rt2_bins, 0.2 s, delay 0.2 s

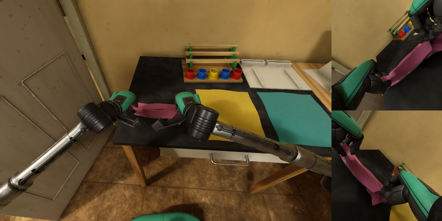R 487 -81 860, 33 -4 -94, 94 11 32, 0, tips 19 42 123, 23 53 126, 3 44 124, -13 47 122, -28 49 109. L 515 100 845, 32 -3 -95, -90 30 -32, 0, tips 18 -43 122, 20 -58 126, 3 -56 126, -12 -49 122, -28 -51 109. Base. Head -3 42. Camera 142 -4 1280, 64 -4 -76, -5 -100 1

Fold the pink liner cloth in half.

0 114 129 121 126 118 128 255 128 128 128 128 128 128 128 128 128 128 128 128 128 128 128 116 129 126 127 118 128 255 128 128 128 128 128 128 128 128 128 128 128 128 128 128 128 128 128 128 128 128
